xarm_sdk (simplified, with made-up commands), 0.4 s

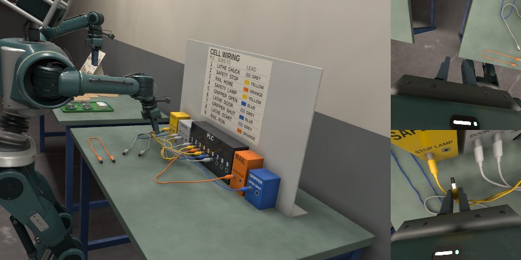R 547 51 57, 32 -1 -95, 0 -100 1, 13. L 328 360 314, 0 0 -100, 0 -100 0, 28. Base. Camera -95 -1411 572, 48 83 -29, 88 -47 11
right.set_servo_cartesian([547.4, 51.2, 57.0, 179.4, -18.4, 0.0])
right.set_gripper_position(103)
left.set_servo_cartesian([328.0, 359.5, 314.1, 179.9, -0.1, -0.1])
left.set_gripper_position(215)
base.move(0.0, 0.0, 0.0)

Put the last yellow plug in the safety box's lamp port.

right.set_servo_cartesian([561.9, 51.0, 58.2, 179.4, -18.4, -0.5])
right.set_gripper_position(1)
left.set_servo_cartesian([327.9, 359.8, 314.2, 179.9, -0.1, -0.1])
base.move(-0.2, -0.1, 0.0)
